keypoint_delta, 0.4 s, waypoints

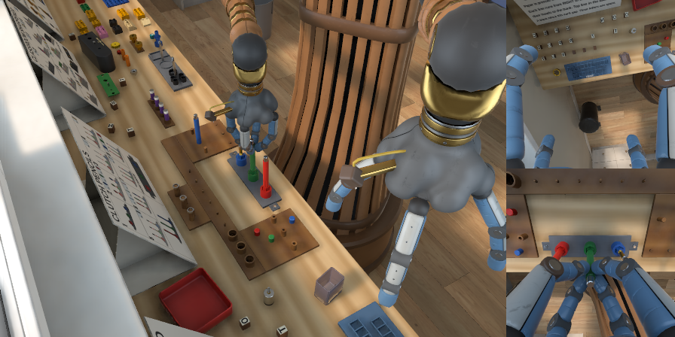R -20 885 945, 0 100 0, 27 0 96, 10, tips 0 -15 178, 15 0 179, 0 14 179, -15 0 179. L 203 540 405, 0 100 0, -89 0 45, 195, tips 0 110 179, 110 0 179, 0 -110 179, -110 0 179. Camera 1020, -1 72 70, 100 2 0

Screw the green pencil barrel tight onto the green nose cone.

R500500501491500519509500480t500509495i485500492m500486492r513500492 L500500500500500500500500500
